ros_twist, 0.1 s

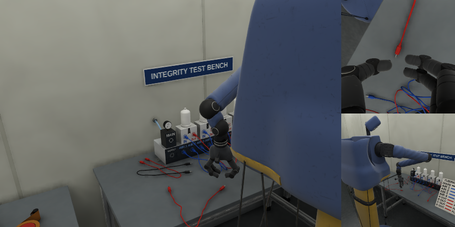R 469 -104 75, 7 -12 -99, 88 47 0, 24, tips 0 -24 159, 15 23 160, -15 22 160. Base. Camera -361 719 799, 79 -52 -32, -57 -82 -6

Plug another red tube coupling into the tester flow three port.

twist: {linear: {x: -0.015, y: 0.023, z: -0.003}, angular: {x: 0.00, y: 0.00, z: 0.00}}
gripper: {position: 0.024}
thumb: {thumb_x: 0.000, thumb_y: 0.000, thumb_z: 0.000}
index: {index_x: 0.000, index_y: 0.000, index_z: 0.000}
middle: {middle_x: 0.000, middle_y: 0.000, middle_z: 0.000}
cmd_vel: {linear: {x: 0.000, y: 0.000}, angular: {z: 0.00}}
